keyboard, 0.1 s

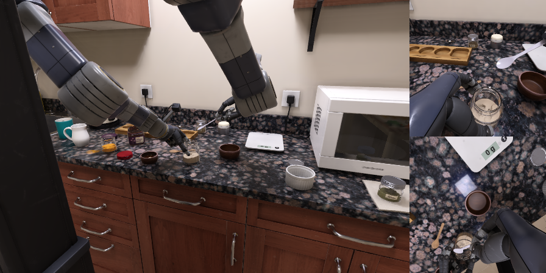R 55 232 846, -82 57 7, 57 82 -5, 0, tips 15 39 124, 17 51 125, 7 45 62, -10 43 56, -22 42 51. L -74 349 815, 59 81 6, 9 1 -100, 72, tips 16 -3 125, 24 -91 126, 6 -89 126, -10 -42 56, -22 -42 51. Base. Camera 409, 0 35 94, 100 1 0

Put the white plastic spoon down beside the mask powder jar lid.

R> d8 f3 s2 q6 l1 L> a7 r9 s1 z21 index 0 2 0 ring 0 1 4 little 0 1 1
